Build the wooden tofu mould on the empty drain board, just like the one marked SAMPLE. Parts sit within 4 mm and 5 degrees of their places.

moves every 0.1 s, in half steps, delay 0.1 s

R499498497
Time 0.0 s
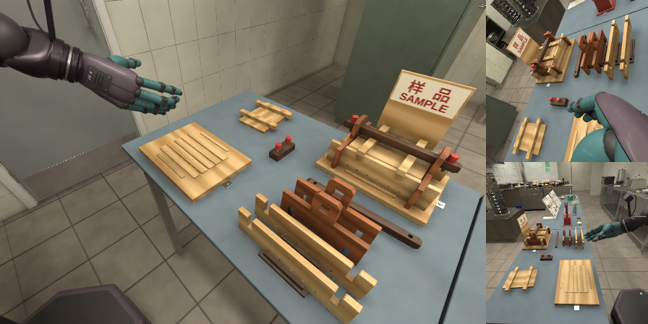C542 R458550374538537585577538449096t515488623i521606624m504606625r487607622l472604602e379453305

hold
Ri501500500r500489501l500498501
Ri502500500m501500500r500458494l502476507
Ri502500500m502500500r502437467l506446496
Rr503450448l507439468
Rl505462455
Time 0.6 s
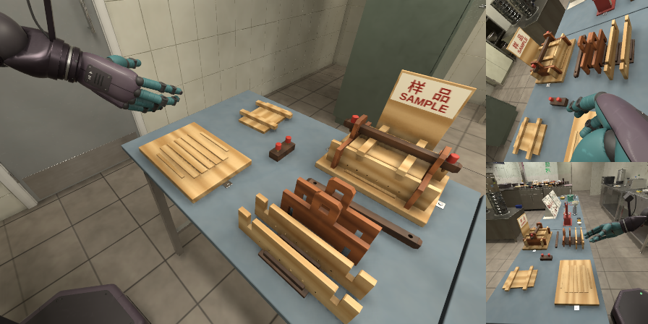C542 R458550374538537585577538449096t515488623i523605624m505606625r489549602l476561605e379453305

Rl501490465
Rl500501487
Rt500501500i500498501m500499500r500501495l500501494
R501502490494498500500t500503501i500496501m500498500
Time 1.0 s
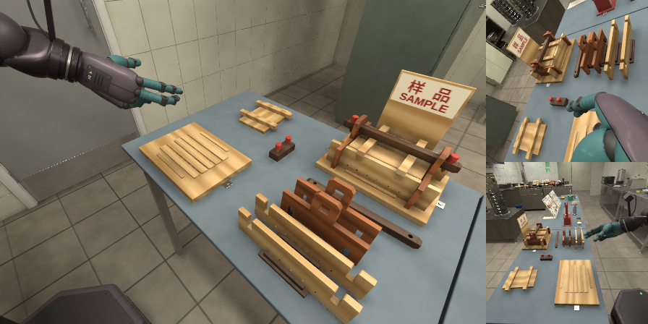C542 R458550374538537585577538449096t515488623i523605624m506606625r490539570l478538563e379453305

R504504476485498500500t500508502i500493502m500496500r500500496
R509508459473496500500t500505501i501496500m500495500r500500499
R512512445462494500500t500506501i500498500m500498500
R515516435453490502500t500513502i500495501m500494501r500501498l500501498
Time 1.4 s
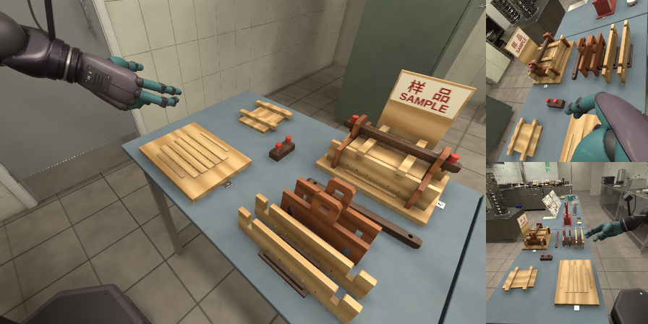C542 R459551370537544582578533447090t515495625i524599626m506601625r490540566l479539560e378452303

R516518430449488502500t500504500i500496500m500495500r500501500l501500500
R517518428449488502500r500500501
R518518426449486502500t500499499i500498499m501495500l500500501
R516520425449486502500t500501499i500497499m501495500
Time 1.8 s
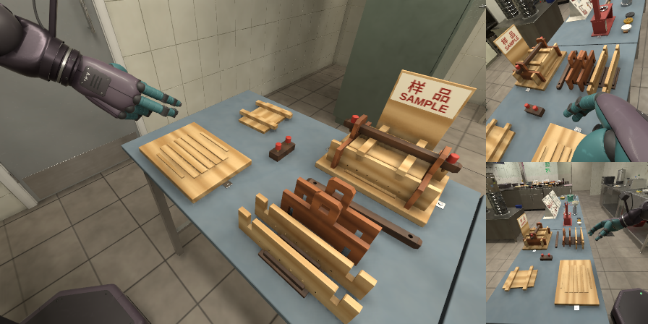C542 R461555359532565569581519444080t515500625i524594626m506596625r490540566l479539560e376452301

R518520424448484504500t500504500i500495500m500494500
R518522424448482504500i500495500m500495500
R519522422448480504500t500505500i500494500m500495500
R519524420450478505500t500509500m500495500
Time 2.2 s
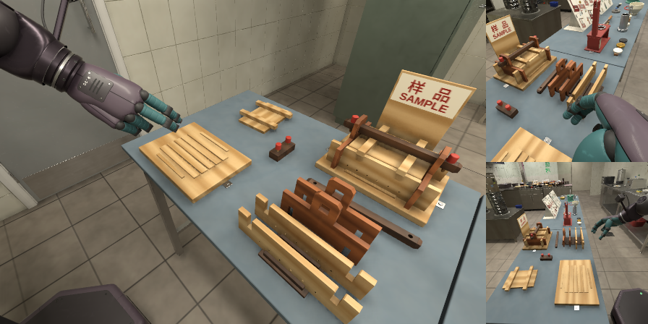C542 R464559347526582551585506448070t515504625i523589625m506589626r490540566l478539560e376452300

R518526418451476503500t500509500i500495500m500495500
R519526416453474504500t500503500i500495500m500495500
R519528416455472502500t500503500i500495500m500495500
R519526416457472503500i500495500m500495500
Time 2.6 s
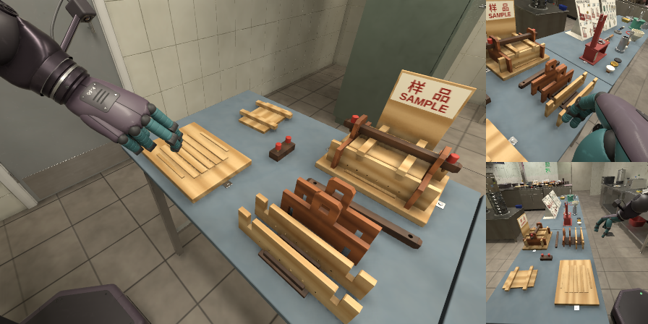C542 R467563334519593531591495459056t515511625i523582625m506583626r490540566l478539560e379452300

R519528414460470502500t500504500i500495500m500495500
R519528414460470500500i500495500m500495500
R518528413463468498500t500504500i500495500m500495500
R518528413463468498500t500504500i500495500m500495500
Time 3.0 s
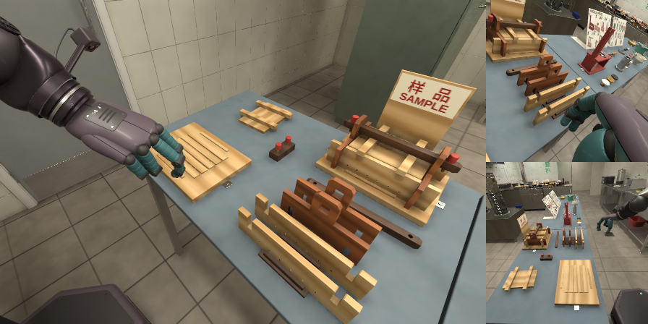C542 R470568320515598513596489476046t515515625i523576625m506577626r490540566l478539560e382453302

R518528413465466497500t500504500i500495500m500495500
R518530413466466495500t500505500m500496500
R516530413468464496500t500505500i500497500m500496500
R515530414468464494500t500503499i500499500m500498499
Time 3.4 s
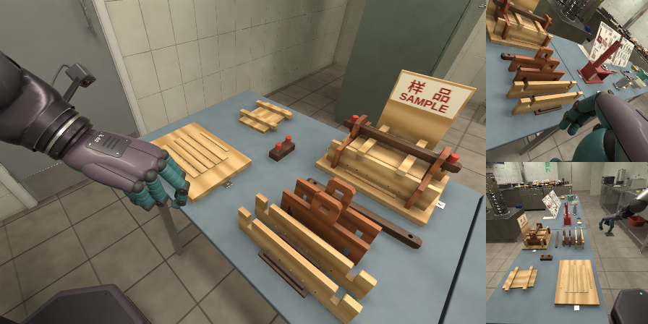C542 R473573306515599496599485496035t515520625i523570625m506571626r490540566l478539560e389454299

R515528414469462492500t500510498i500495499m500495498r500500498l500500499
R515530414470462490500t500501500i501500500m500499500r500500499l501500500
R513530414470462488500t500507499i500497500m500497500r500500499l501500499
R513530414473462487500t500498501i500502501m500502501r500500501l500500501
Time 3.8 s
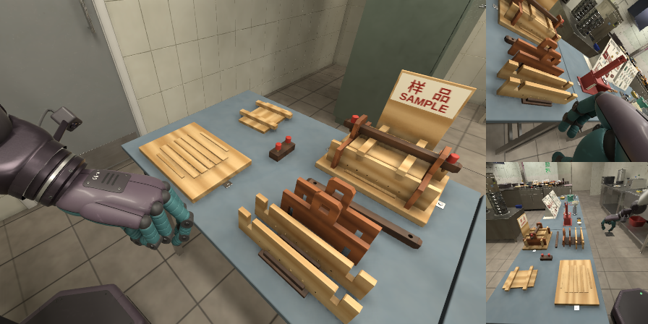C542 R476577292521596483597482518026t515526624i524568625m506567625r490540565l479539559e398455291

R513530414473462487500t500506499i499497499m500497499r499500500l500500499
R512530416473462485500t500498501i500501500m500501501r500500501l500500501
R512532416473462485500i501500500
R510528423476466484500i500501501
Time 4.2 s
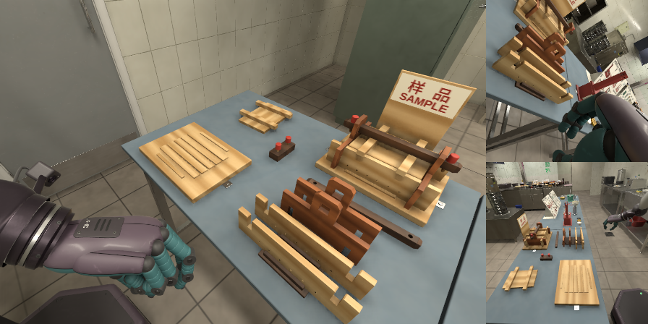C542 R479582277534590473588480542025t515527624i524567625m506567625r490540566l479539560e407459283

R508524435481472488500
R504516455487480489500
R502510473
R500504487
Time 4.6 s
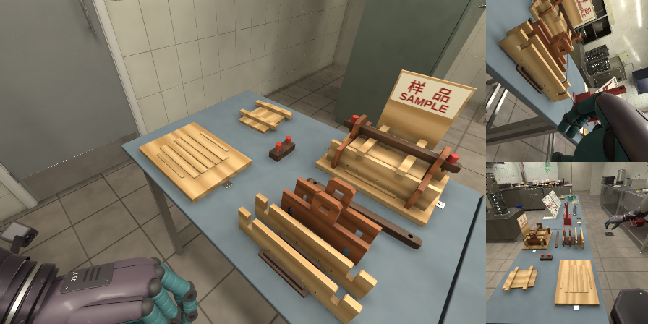C542 R481585269542586470581479554026t515526625i523568626m506567626r490540566l479539560e413462278

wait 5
R496498499
hold
hold
R499498497
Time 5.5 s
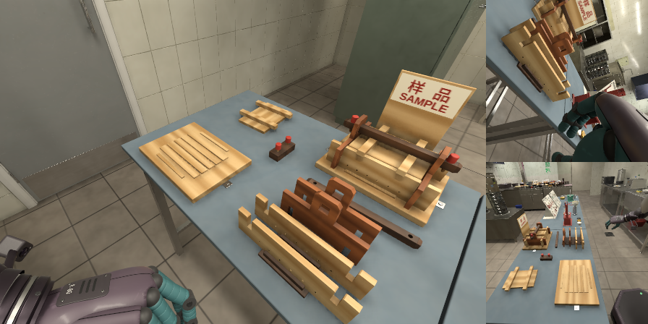C542 R481586268543585470580479556026t515526625i523568626m506567626r490540566l479539560e414463278

hold
hold
hold
B501500501
B509498508
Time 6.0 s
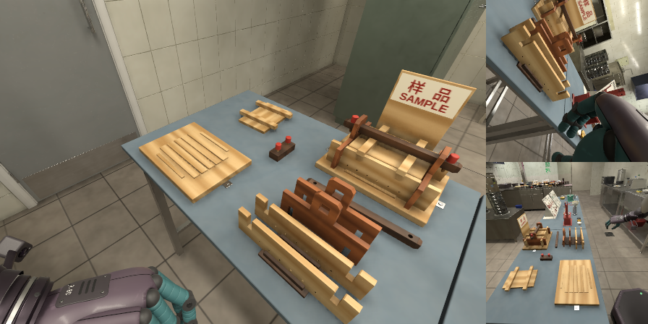C542 R481586268543585470580479556026t515526625i523568626m506567626r490540566l479539560e414463278

B522494520
B537490534
B549488544
B557487551
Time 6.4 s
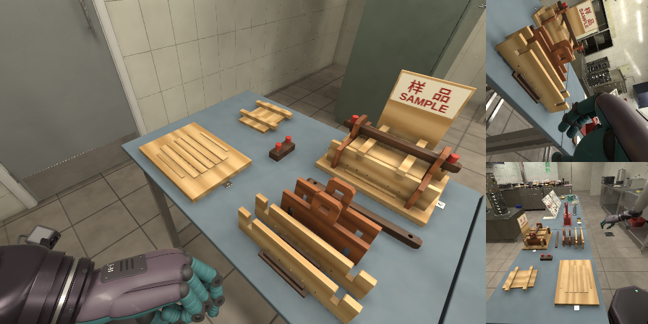C542 R498585280547585475574478564026t515526625i523568626m506567626r490540566l479539560e428463282

B560486554
B558486553
B552488548
B542490539
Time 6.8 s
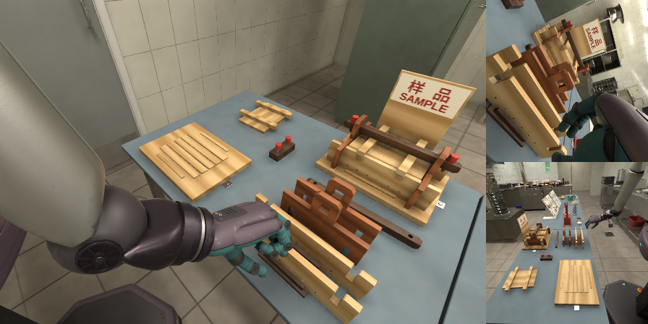C542 R520586298549585481565479573026t515526625i523568626m506568626r490540566l479539560e451463291

R494496500 B528493527
B513497513
hold
hold
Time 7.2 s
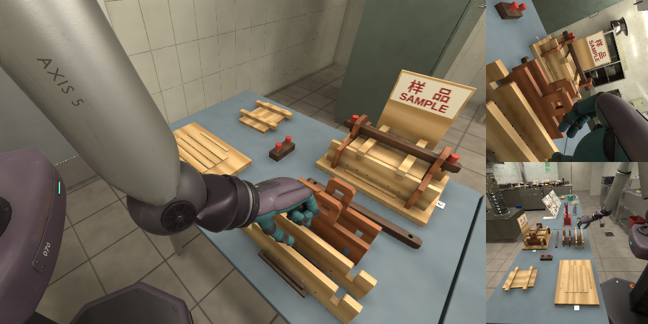C542 R526585305550585484561479576026t515526625i523568626m506568626r490540566l479539560e458462295

hold
hold
hold
hold
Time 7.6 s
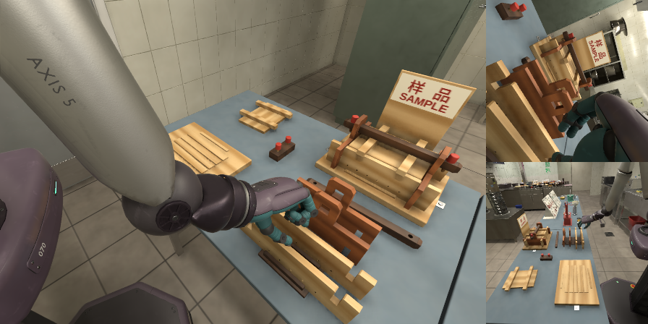C542 R525586305550585484561479576026t515526625i523568626m506568626r490540566l479539560e458463295

hold
R499522496
R502548492
R503574490
R505584491t500506500i500494500m500494500
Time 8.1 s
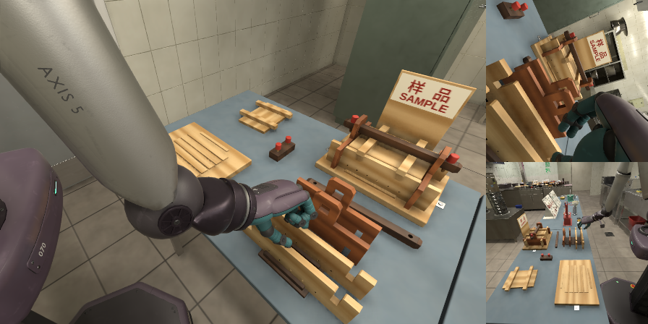C542 R526590305550585484561479576026t515526625i523568626m506568626r490540566l479539560e464467296

R502580494
R499568496t500506500i500493500m500494500
R499546497t500506500i500493500m500494500
R500528500t500505500i500493500m500494500
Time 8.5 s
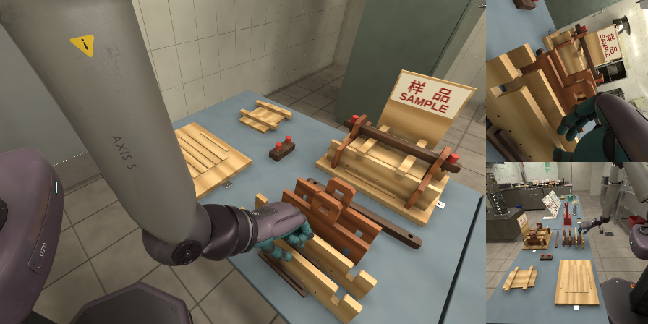C542 R526602304550585484561479576011t515533625i523560626m506560626r490540566l479539560e475476298

R499514502t500506499i500493499m500494499
R501508503t500504498i500496498m500498498l500500499
Rt501510497i499495498m500496498r500500498l500500498
Rt502515495i499494497m499495497r500500497l501500497
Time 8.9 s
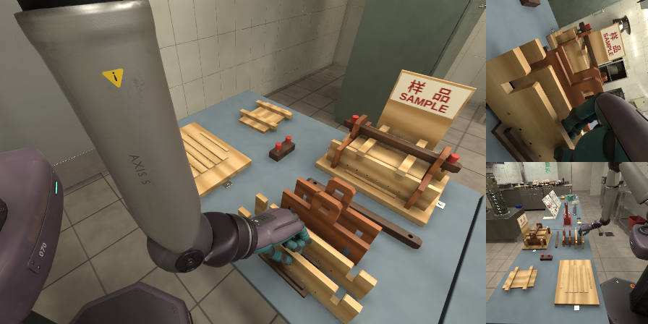C542 R527604304550585484561478576009t514534625i524557626m506558626r490540566l479539560e477478298

Rt503515495i498493497m499494497
Rr500500497l501500497
Rr500500497
Rt503513496m500493497r500500497l500500498
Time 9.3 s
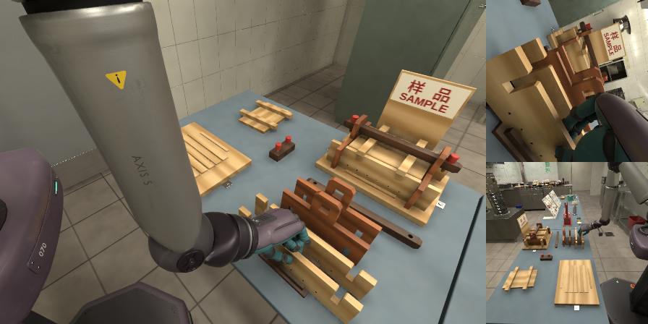C542 R527604304550585483561479576007t514535624i523558625m506558625r491540561l479539555e477478299

R498496499r500500497l500500498
R496478501
R492454506r500501497l500501498
R482428524
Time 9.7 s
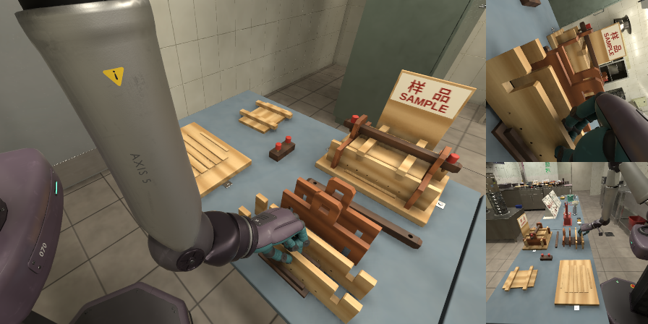C542 R526602304550585483561479576007t515535624i523558625m506558625r491540559l479540553e475476298

R467414544500500500500
R448420571497500501500m500494498r499501499l500501498
R429434595
R420448611
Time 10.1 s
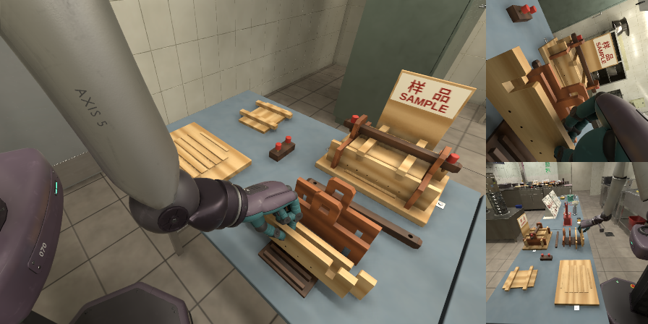C542 R519589316550585483561480576007t515535624i523557625m507557625r490541557l478541551e460465302

R416456618497500503500r500501499l500501499
R417462620
R418466623
R419472627499500504500
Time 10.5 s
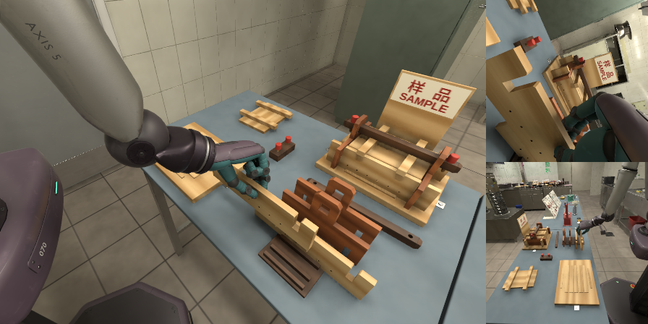C542 R508584332549585481562481577007t515535624i523557625m507557625r490542556l478542550e445459310

R421476628499500504500
R424482631497500503500
R426490632
R431498635497500503500
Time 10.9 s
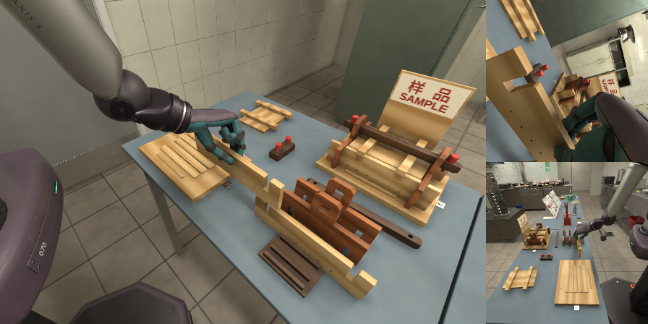C542 R495581355548586480562483577007t515535624i523557625m507557625r490542556l478542550e434458317

R435508637
R443518637499500504500
R449528637
R453534638499500504500
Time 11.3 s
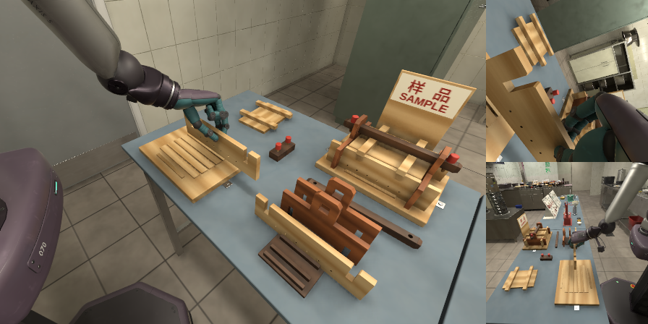C542 R487583374546586479562485577007t515535624i523557625m507557625r490542556l478542550e429462329

R458538638
R458540636
R461542626499498502500
R470546600
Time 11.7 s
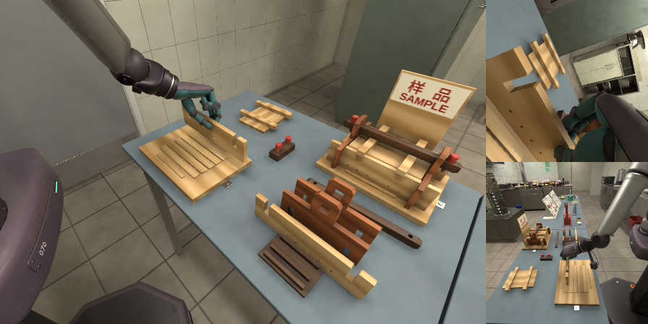C542 R481590396545586478562487577007t515535624i523557625m507557625r490542556l478542550e427470342

R478546569499500502500
R486534536
R493518515500500500500
R497506503
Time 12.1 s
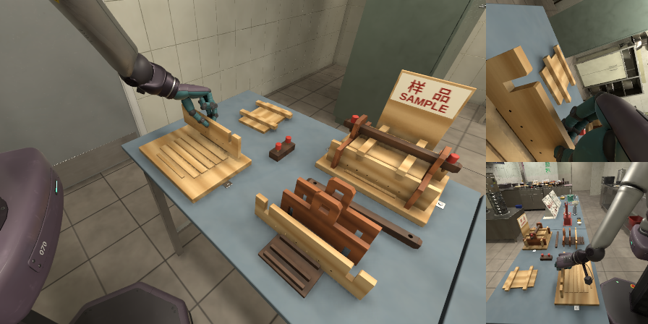C542 R478596404545587478562488577007t515535624i523557625m507557625r490542556l478542550e428477349

hold
hold
hold
R501498496498502499500
R504500495496504499500
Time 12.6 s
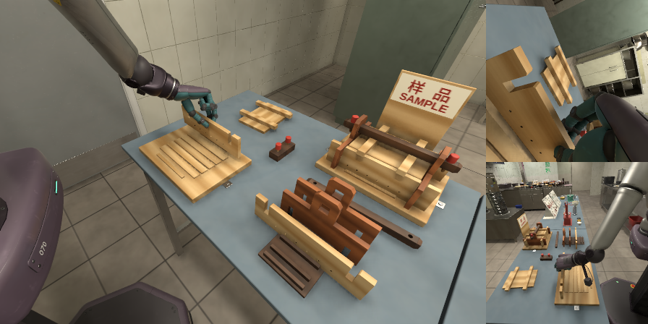C542 R478596405545587478562488577007t515535624i523557625m507557625r490542556l478542550e428477349

R504504495
R502508494
R501512496
R499516496
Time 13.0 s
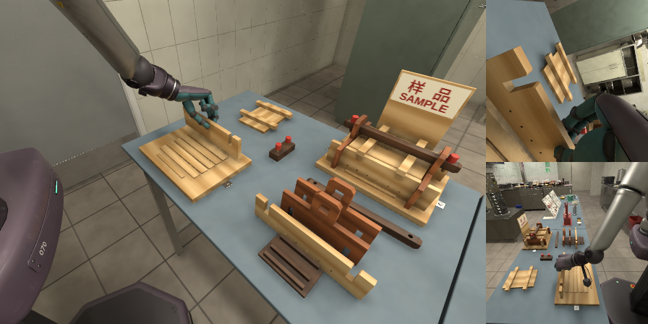C542 R479597404545586476563489577007t515535624i523557625m507557625r490542556l478542550e428478350

R499516497
R499516497
R499514497
R499512497
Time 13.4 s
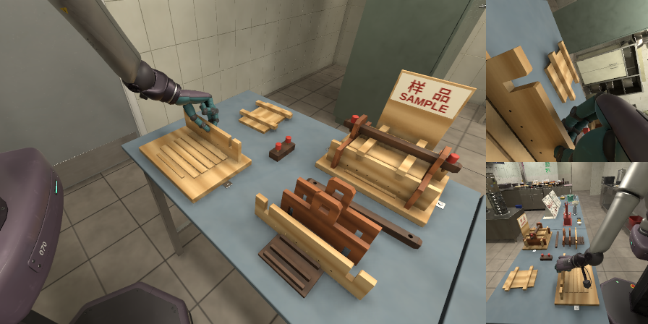C542 R479600404545586476563489577007t515535624i523557625m507557625r490542556l478542550e428480352

R499508497
hold
hold
hold
Rt501507498i500497499m499497498
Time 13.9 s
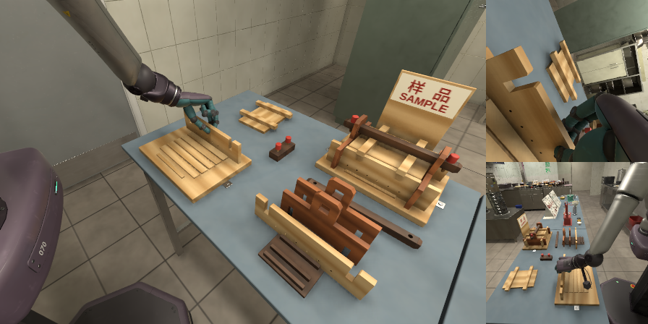C542 R479601404545586476563489577009t515534625i524558626m506557625r490542556l478542550e428481352

Rt501500500i500500501m500499500
R499498497t500498500i500502500m500502500
R499492497t500496500i500504500m501504500
R501472498t500490500i500510499m500512500r500499502l500499501
R501448498t500488500i500512500m500513500r500497503l501498505
R501424496t500493500r500499506l500499504
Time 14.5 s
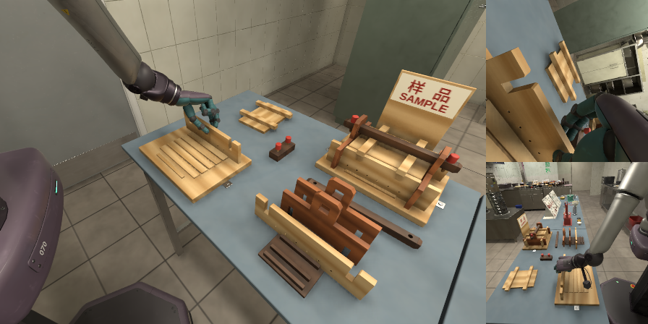C542 R479598404545586476563489577028t515525625i523567625m507568626r490541558l478541552e428479351

R503412490i500504500m500503500r500499504l501498504
R516410469r500500503l500499504
R530418445501500498500t500502500i500499500m499499500r500500502l501499504
R551442414r500500502l500500503
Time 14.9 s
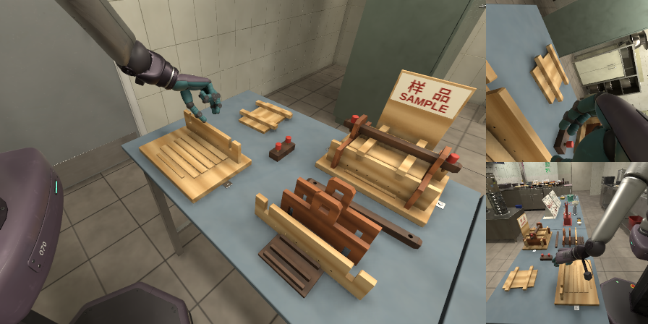C542 R481585401545586476563488577033t515523625i523571625m507571625r490540563l478539558e428470341

R567468391503500497500r500500503
R575490377i500499500m500499500
R579500372503500497500t500501500
R578504368503500499500i500499500m500498500
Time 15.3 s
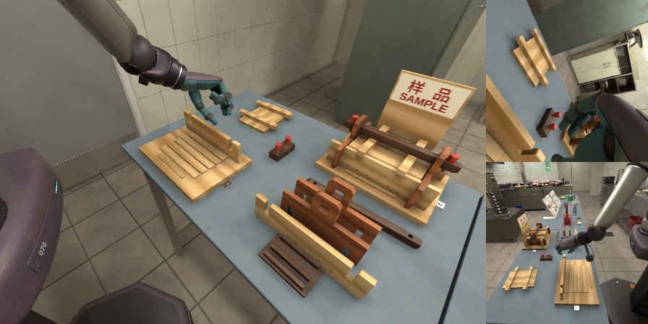C542 R492582384547585477563486577030t515524625i523570625m506570625r490540566l478539559e431464332

R578504368503500499500t500501500m500499500
R579504366504500499500i500499500m500499500
R578504368t500502500
R578506368505500497500t500501500i500499500m500499500
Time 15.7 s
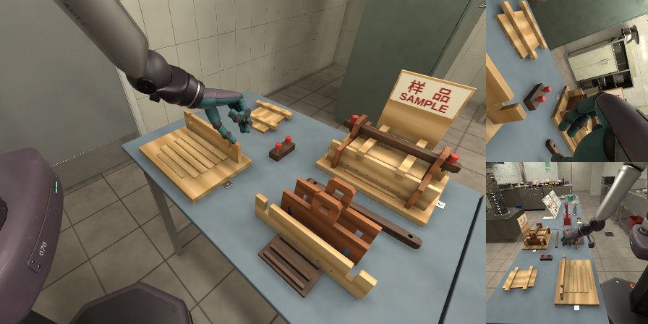C542 R505582364547586479563484576028t515525625i523569625m506569625r490540566l478539559e438462324

R578504368t500502500
R578504368503498497500t499500500
R578504368503498497500
R578504368
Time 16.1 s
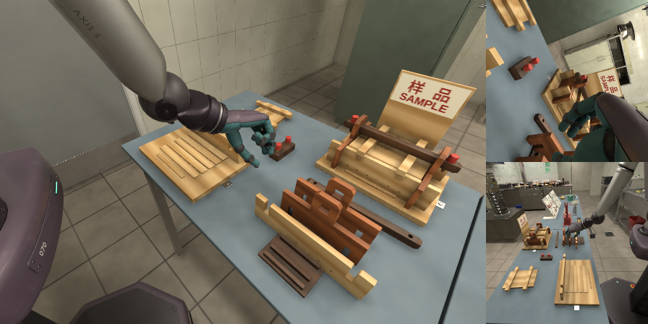C542 R517583344549585480562482576027t515526625i523568625m506568625r490540566l478539559e448461313

R578506370505498497500
R577504372
R573504377
R564502394503500499500
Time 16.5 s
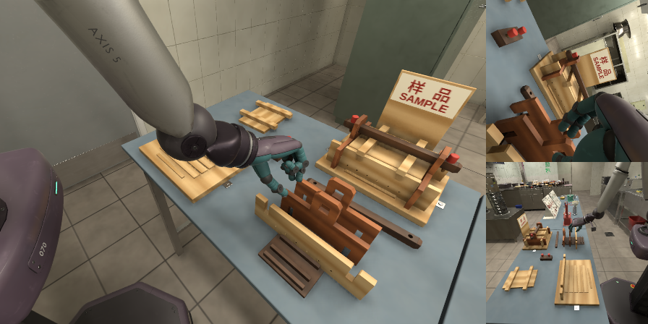C542 R531584322550585483561480576027t515526625i523568625m506568625r490540566l478539559e457463301

R547502419503500499500
R529500448
hold
R506500489
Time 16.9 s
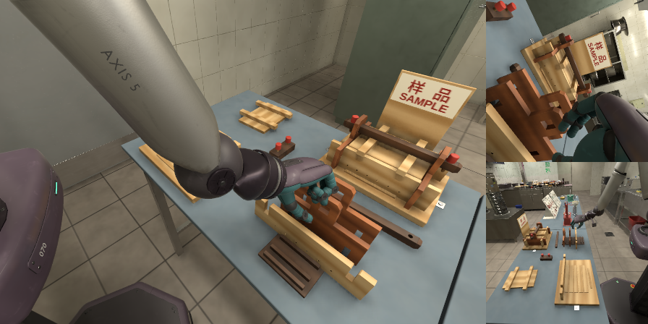C542 R536584314550585483561479576027t515526625i523568625m506568625r490540566l478539559e461464294

hold
hold
hold
R497524497
R497550497
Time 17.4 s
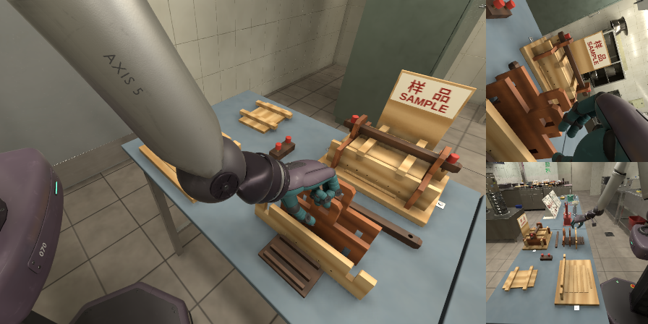C542 R537584314550585483561479576027t515526625i523568625m506568625r490540566l478539559e462464294

R495576496
R495588496t500506500i500495500m500495500
R495586496
R497574497i500494500m500495500
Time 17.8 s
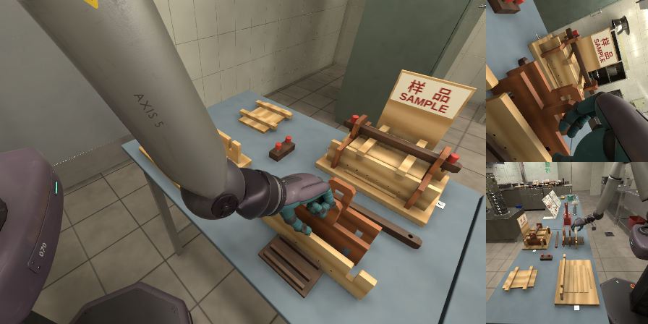C542 R536596314550585483561479576021t515529625i523565626m506565625r490540566l478539559e472473296

R499550497t500505500i500494500m500495500
R500530500t500505500i500494500m500495500
R499514502t500505500i500494500m500495500
R499508502t500501500i500499500m500494500
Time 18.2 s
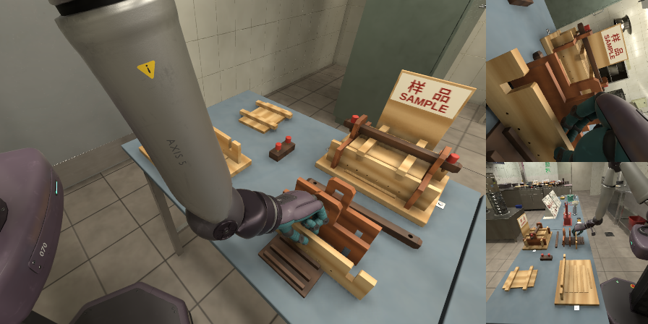C542 R536604314550585483561479576010t514534625i524559626m506560626r490540566l478539559e477478297

Rt501505498i500497499m500498499
R500502500t502511496i499495497m500497497r500501498l501500498
Rt503515495i499493498m500496497r500500497
Ri499493498m500495497r500500497l501501497
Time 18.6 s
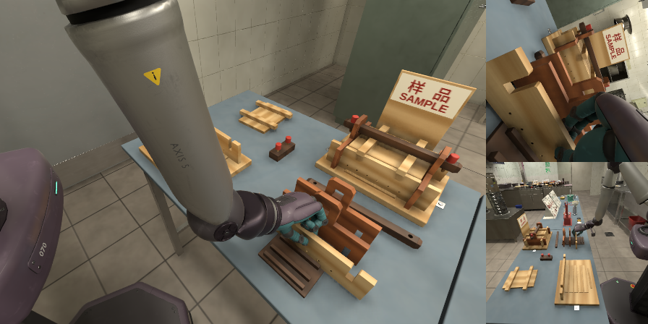C542 R536604314550585483561479576008t514535624i524558625m506559625r490540564l479539558e478479298

Rr500500497
Rr500500497l501500498
R498496499r500500497l500500498
R497476501
R492456506i498493497r500501497l500500498
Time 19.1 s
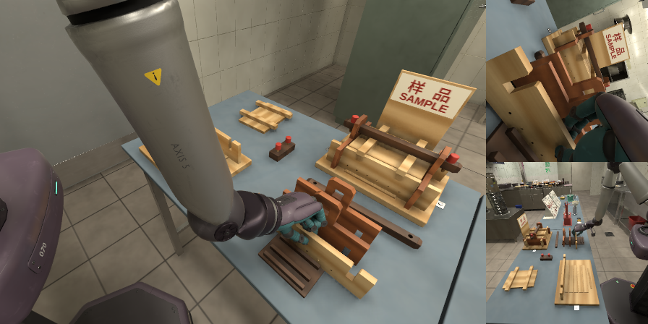C542 R536604314550585483561479576008t515535624i524558626m506559625r490540560l479540555e477478298

R464448526498500499500
R433456552l500501498e445454528
R405470574497498501500r499501498e446462550
R391480585e447470561
